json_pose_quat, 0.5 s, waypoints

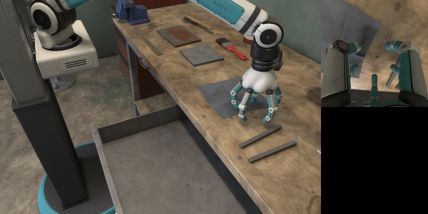R 572 -502 182, 1 -9 -100, -61 -79 6, 92, tips 0 -54 146, 51 -17 146, 32 43 146, -32 43 146, -51 -17 147. Camera 67 -951 702, 29 72 -63, 92 -39 -3
{"arm": {"position": [0.572, -0.502, 0.182], "rotation": [0.038, 0.947, -0.320, 0.021], "gripper": 0.092, "thumb": [0.000, -0.054, 0.146], "index": [0.051, -0.017, 0.146], "middle": [0.032, 0.043, 0.146], "ring": [-0.032, 0.043, 0.146], "little": [-0.051, -0.017, 0.147]}}

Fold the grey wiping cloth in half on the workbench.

{"arm": {"position": [0.570, -0.503, 0.168], "gripper": 0.097, "thumb": [0.000, -0.057, 0.146], "index": [0.054, -0.018, 0.146], "middle": [0.033, 0.046, 0.146], "ring": [-0.033, 0.046, 0.146], "little": [-0.055, -0.017, 0.147]}}
